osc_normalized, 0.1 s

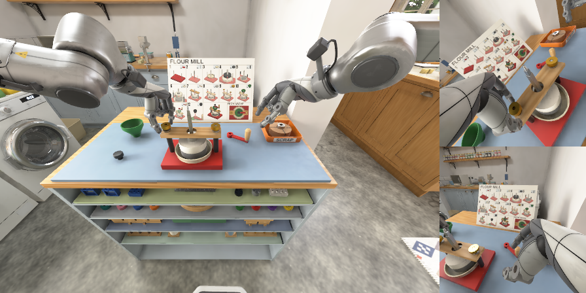R 519 -112 183, 0 58 -82, 100 -1 0, 28, tips 14 20 134, 17 81 135, 6 47 80, -11 44 71. L 532 179 146, -1 0 -100, -94 35 1, 22, tips 14 -24 134, 17 -77 135, 7 -47 80, -11 -43 71. Camera 139 2 382, 77 1 -63, 2 -100 0

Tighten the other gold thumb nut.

[0.000, 0.000, 0.000, 0.000, 0.000, 0.000, 0.45, 0.000, 0.000, 0.000, 0.000, 0.000, 0.000, 0.000, 0.000, 0.000, 0.000, 0.000, 0.000, 0.000, 0.001, 0.004, 0.008, 0.003, 0.280, 0.57, 0.000, 0.000, 0.000, 0.000, 0.000, 0.000, 0.000, 0.000, 0.000, 0.000, 0.000, 0.000]
